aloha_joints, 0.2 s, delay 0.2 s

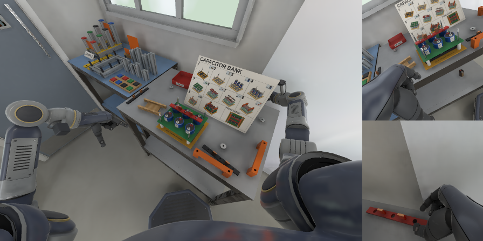R joints 58 59 -35 32 73 -50 2, 623 -579 50, 47 53 -70, 72 -69 -5, 15, tips 15 25 124, 15 68 125, 6 43 74, -10 40 66, -22 39 59. L joints 71 53 -59 109 86 -95 -13, 398 219 161, -17 -18 -97, -70 72 -1, 68, tips 15 10 124, 15 -103 125, 7 -43 74, -10 -41 65, -21 -39 59. Torso joints 590. Base. Head -9 53. Camera 106 -12 593, 59 -9 -80, -15 -99 0
[1.232, 0.931, -1.035, 1.906, 1.498, -1.655, -0.231, 0.71, 0.015, 0.010, 0.124, 0.015, -0.103, 0.125, 0.007, -0.043, 0.074, -0.010, -0.041, 0.065, -0.021, -0.039, 0.059, 1.016, 1.035, -0.605, 0.554, 1.279, -0.876, 0.039, 0.16, 0.015, 0.025, 0.124, 0.015, 0.068, 0.125, 0.006, 0.043, 0.074, -0.010, 0.040, 0.066, -0.022, 0.039, 0.059, 0.590, 0.000, 0.000, 0.000, -0.151, 0.925]

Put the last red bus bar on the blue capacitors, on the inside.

[1.232, 0.931, -1.035, 1.906, 1.498, -1.655, -0.231, 0.71, 0.015, 0.011, 0.124, 0.015, -0.104, 0.125, 0.007, -0.043, 0.074, -0.010, -0.041, 0.065, -0.021, -0.040, 0.059, 0.929, 1.017, -0.601, 0.514, 1.265, -0.796, 0.057, 0.16, 0.014, 0.025, 0.124, 0.015, 0.068, 0.125, 0.006, 0.043, 0.075, -0.010, 0.041, 0.066, -0.021, 0.039, 0.060, 0.590, 0.000, 0.000, 0.001, -0.149, 0.925]
